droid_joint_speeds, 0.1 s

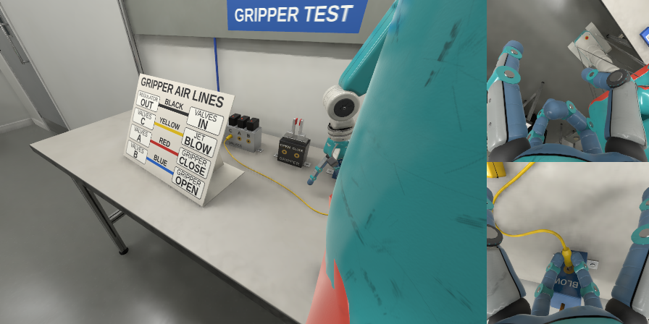R joints 23 95 -88 103 74 -41 70, 126 -599 55, -26 -12 -96, 69 -72 -9, 95, tips 0 -95 109, 95 0 109, 0 14 128, -16 0 128. L joints 113 32 -58 73 -69 115 -16, 415 47 605, 0 0 -100, 0 -100 0, 50, tips 0 32 123, 73 0 123, 0 -32 123, 17 0 79. Torso joints 661. Base. Head -57 35. Camera 123 -74 412, 44 -69 -58, -84 -54 0

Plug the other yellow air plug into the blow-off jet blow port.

[-0.01, 0.00, 0.00, -0.03, 0.03, 0.02, -0.05, 0.36, 0.000, 0.000, 0.000, 0.000, 0.000, 0.000, 0.000, 0.000, 0.000, 0.000, 0.000, 0.000, 0.00, -0.01, 0.00, -0.01, 0.00, 0.00, 0.00, 0.61, 0.000, 0.000, 0.000, 0.000, 0.000, 0.000, 0.000, 0.000, 0.000, 0.000, 0.000, 0.000, 0.000, 0.000, 0.000, 0.00, 0.00, 0.00]
